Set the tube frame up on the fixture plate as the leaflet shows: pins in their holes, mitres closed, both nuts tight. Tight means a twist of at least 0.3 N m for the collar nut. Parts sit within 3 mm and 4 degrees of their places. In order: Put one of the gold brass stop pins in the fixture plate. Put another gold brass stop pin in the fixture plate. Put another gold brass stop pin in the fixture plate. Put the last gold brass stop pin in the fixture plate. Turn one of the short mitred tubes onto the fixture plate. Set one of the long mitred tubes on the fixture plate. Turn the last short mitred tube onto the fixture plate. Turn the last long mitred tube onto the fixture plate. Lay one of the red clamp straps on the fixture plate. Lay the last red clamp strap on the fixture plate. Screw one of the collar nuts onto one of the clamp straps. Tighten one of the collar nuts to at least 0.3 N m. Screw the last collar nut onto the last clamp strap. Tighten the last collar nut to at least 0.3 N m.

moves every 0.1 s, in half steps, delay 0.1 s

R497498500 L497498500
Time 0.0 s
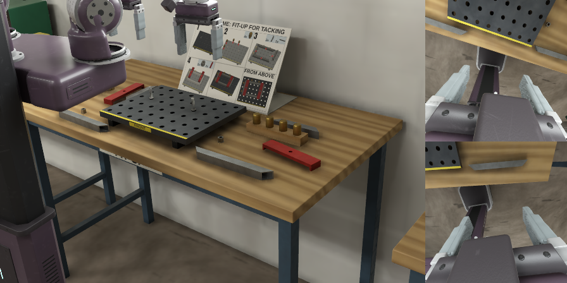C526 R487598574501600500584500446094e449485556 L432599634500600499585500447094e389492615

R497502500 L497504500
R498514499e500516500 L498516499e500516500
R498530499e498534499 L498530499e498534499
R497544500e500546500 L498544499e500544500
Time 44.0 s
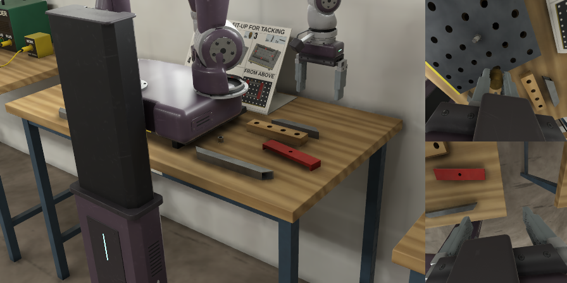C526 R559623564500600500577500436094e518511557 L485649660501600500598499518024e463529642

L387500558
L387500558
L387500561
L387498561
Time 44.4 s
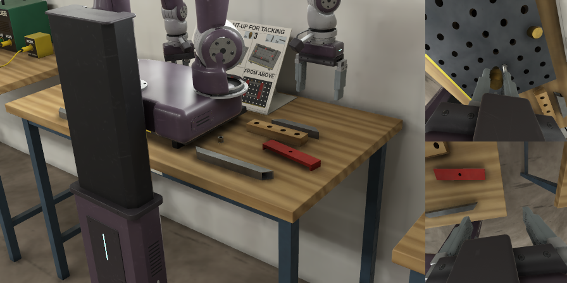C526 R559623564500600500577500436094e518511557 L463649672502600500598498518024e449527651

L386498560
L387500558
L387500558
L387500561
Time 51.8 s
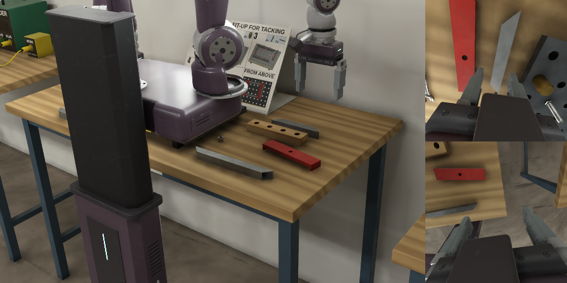C526 R559623564500600500577500436094e518511557 L416671727500600500582500442046e420559685

hold
L501500498500500500491
L504510495
L506524495
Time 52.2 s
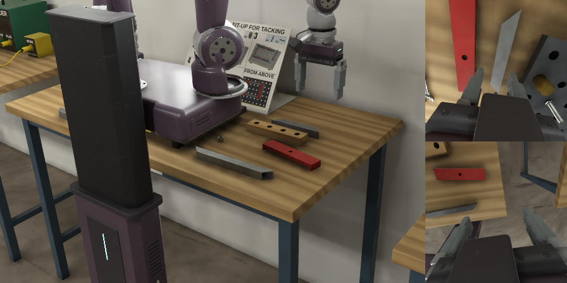C526 R559623564500600500577500436094e518511557 L416671727500600500582500442036e420559685

L506532495
L505534494
L502530494
L500524497
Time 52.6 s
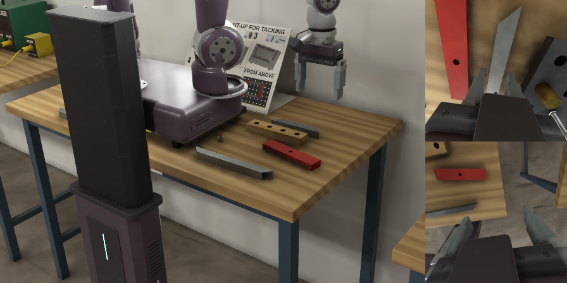C526 R559623564500600500577500436094e518511557 L417678726500600500582500442037e420564686

L498514499
L500506497
L501500498
hold
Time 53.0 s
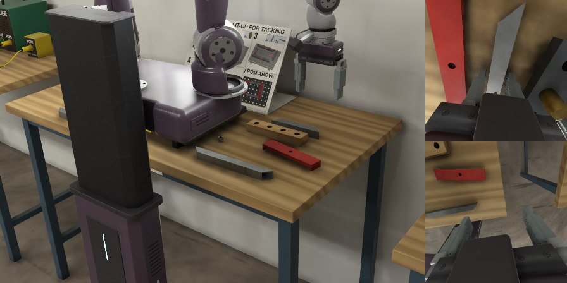C526 R559623564500600500577500436094e518511557 L417681726500600500582500442037e420567687

L498498499500500500463
L498498499
hold
hold
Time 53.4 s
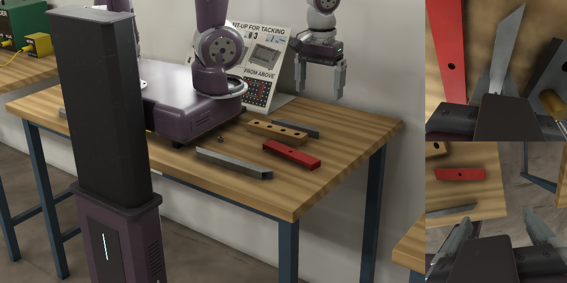C526 R559623564500600500577500436094e518511557 L417682726500600500582500442024e420568687

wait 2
L500476497
L500450497
L500422500
L501410498500496500500
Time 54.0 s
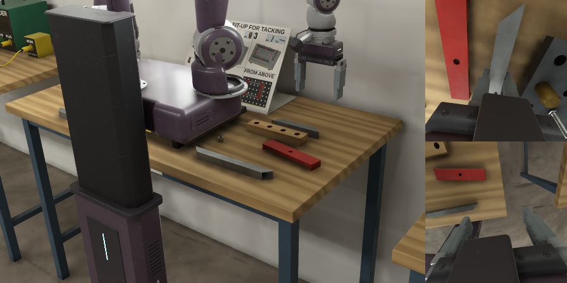C526 R559622564500600500577500436094e518511557 L417675726500600500582500442024e420564686

L501420498500478500500
L500440497500456500500
L498456499501438498500
L500464500501428498500
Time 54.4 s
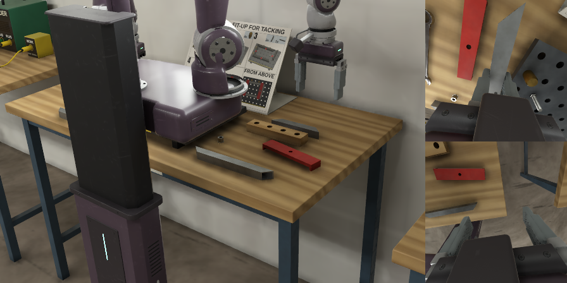C526 R559623564500600500577500436094e518511557 L417661726499600500592501462024e421552682

L502468497500424500500
L504472491500424500500
L510476487501426498500
L513482482501426498500
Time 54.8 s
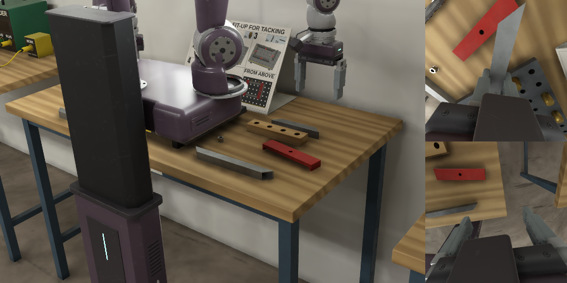C526 R559622564500600500577500436094e518511557 L418655725499600500599501516024e421547679

L516490479501424498500
L518494476501424498500
L522496474501424498500
L522496474500426500500
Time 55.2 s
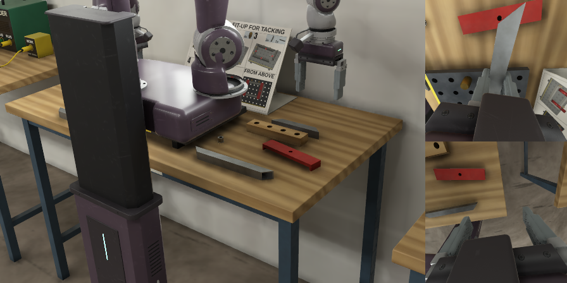C526 R559623564500600500577500436094e518511557 L421654721500600500575500566024e423544677

L520498473500426500500
L520498473501424498500
L522498474501424498500
L520498473500424500500
